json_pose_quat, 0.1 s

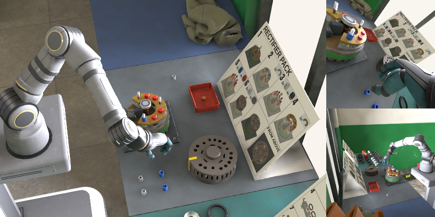R 449 -181 92, 0 1 -100, 96 30 0, 24, tips 13 21 104, 20 57 105, 6 57 105. Base. Camera 315 -1001 1279, 12 64 -76, 98 -21 -2
{"arm": {"position": [0.449, -0.181, 0.092], "rotation": [0.003, -0.593, -0.805, -0.002], "gripper": 0.024, "thumb": [0.013, 0.021, 0.104], "index": [0.020, 0.057, 0.105], "middle": [0.006, 0.057, 0.105]}, "base": [0.000, 0.000, 0.000]}

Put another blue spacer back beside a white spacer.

{"arm": {"position": [0.452, -0.202, 0.060], "rotation": [0.002, -0.614, -0.790, -0.002], "gripper": 0.023}}
